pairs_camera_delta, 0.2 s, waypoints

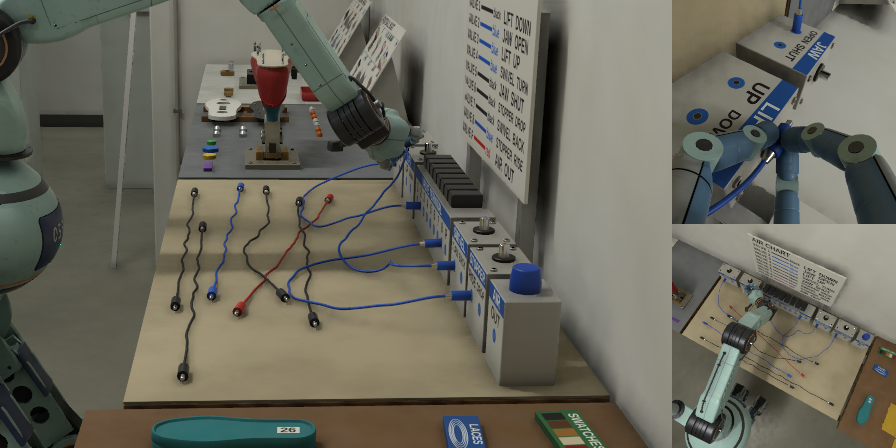R 120 -147 2083, 35 11 93, 30 -95 0, 6, tips 0 -13 147, 6 3 143, -10 9 146. Base. Camera 1344, 2 -96 -28

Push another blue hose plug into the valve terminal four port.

position x=+1 y=+3 z=+0 rotation rx=+0.0 ry=+0.1 rz=-0.3 grip=-6 thumb thumb_x=+0 thumb_y=+5 thumb_z=-3 index index_x=+0 index_y=+0 index_z=+0 middle middle_x=+4 middle_y=-6 middle_z=-3 | base forward=+0 left=+0 turn_left=+0.0
